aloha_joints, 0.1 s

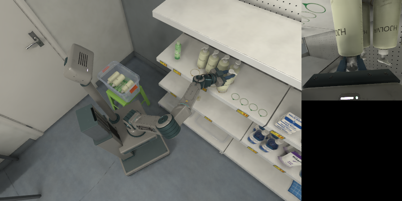R joints 66 45 87 108 -143 42 105, 725 -88 1059, 98 -13 -11, 14 99 1, 28. Torso joints 329. Base. Camera 83 -446 1890, 13 45 -88, 90 -43 -9
[1.150, 0.786, 1.517, 1.879, -2.505, 0.742, 1.832, 0.25, 0.329, 0.000, 0.000, 0.000]

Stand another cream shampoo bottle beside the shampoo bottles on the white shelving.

[1.016, 0.721, 1.438, 1.847, -2.381, 0.993, 1.853, 0.00, 0.329, 0.000, 0.000, 0.000]
